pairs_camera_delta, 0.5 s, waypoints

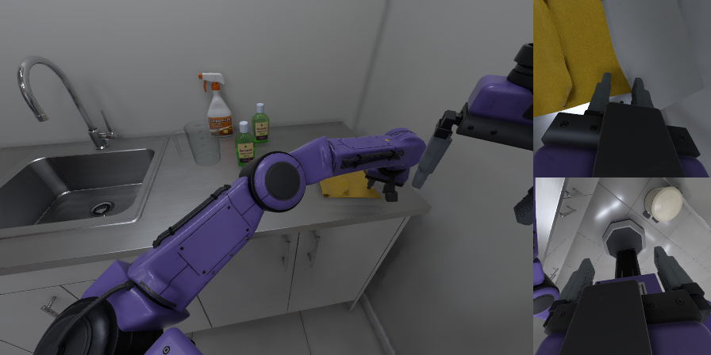R 248 17 263, 0 78 63, 82 36 -45, 94. L 346 26 671, 20 44 87, 90 27 -34, 34. Camera 478, 0 -78 -63

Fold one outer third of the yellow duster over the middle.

R: position x=-1 y=+0 z=+0 | L: position x=-5 y=+12 z=+12 rotation rx=-0.3 ry=-0.1 rz=+0.1
